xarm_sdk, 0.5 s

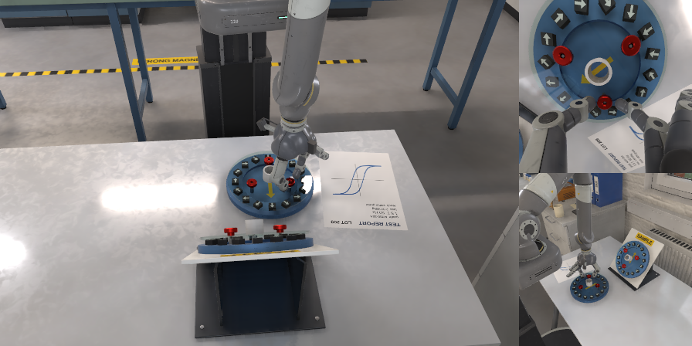R 378 70 797, -1 2 -100, -64 77 2, 33, tips 0 -30 176, 30 123 159, 0 27 178, -30 121 160. Base. Camera 1176 -184 1600, -71 15 -69, 20 98 1
arm.set_servo_cartesian([378.0, 69.5, 797.1, 179.0, 0.2, -140.1])
arm.set_gripper_position(187)
arm.move_thumb(0.0, -29.5, 176.0)
arm.move_index(30.3, 122.7, 158.8)
arm.move_middle(0.0, 27.2, 178.2)
arm.move_ring(-30.3, 121.4, 160.0)
base.move(0.0, 0.0, 0.0)

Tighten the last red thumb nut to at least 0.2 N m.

arm.set_servo_cartesian([377.9, 68.8, 797.0, 178.4, 0.0, -108.7])
arm.set_gripper_position(188)
arm.move_thumb(0.0, -29.2, 175.9)
arm.move_index(30.3, 125.2, 156.3)
arm.move_middle(0.0, 27.3, 178.1)
arm.move_ring(-30.3, 125.1, 156.5)
base.move(0.1, 0.0, 0.0)
